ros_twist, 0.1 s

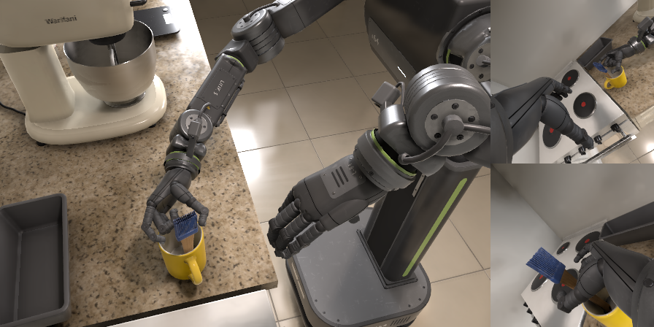R 583 244 145, -26 95 -19, 97 25 -7, 39, tips 12 3 98, 13 72 96, 5 37 58, -9 34 51, -18 33 47. L 422 370 298, 0 0 -100, -100 0 0, 81, tips 13 10 103, 18 -89 104, 3 -90 105, -11 -90 102, -24 -88 86. Camera 568 616 728, -15 -64 -76, -97 24 0

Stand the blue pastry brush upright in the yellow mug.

right_twist: {linear: {x: 0.032, y: -0.113, z: 0.095}, angular: {x: 0.00, y: 0.00, z: 0.00}}
right_gripper: {position: 0.057}
right_thumb: {thumb_x: 0.005, thumb_y: -0.026, thumb_z: -0.003}
right_index: {index_x: 0.000, index_y: 0.042, index_z: 0.004}
right_middle: {middle_x: 0.000, middle_y: 0.000, middle_z: 0.000}
right_ring: {ring_x: 0.001, ring_y: 0.000, ring_z: 0.010}
right_little: {little_x: 0.000, little_y: 0.000, little_z: 0.000}
left_twist: {linear: {x: 0.000, y: 0.000, z: 0.000}, angular: {x: 0.00, y: 0.00, z: 0.00}}
left_gripper: {position: 0.081}
left_thumb: {thumb_x: 0.000, thumb_y: 0.000, thumb_z: 0.000}
left_index: {index_x: 0.000, index_y: 0.000, index_z: 0.000}
left_middle: {middle_x: 0.000, middle_y: 0.000, middle_z: 0.000}
left_ring: {ring_x: 0.000, ring_y: 0.000, ring_z: 0.000}
left_little: {little_x: 0.000, little_y: 0.000, little_z: 0.000}
